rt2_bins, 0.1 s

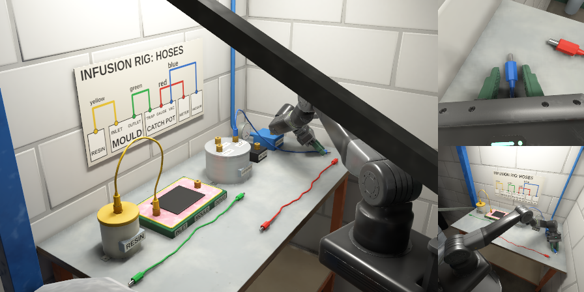R 627 -417 16, -47 -52 -71, -74 67 0, 35. Base. Camera -464 939 782, 74 -54 -40, -60 -80 -1

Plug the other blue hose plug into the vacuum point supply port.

0 128 128 128 128 128 128 255 128 128 128
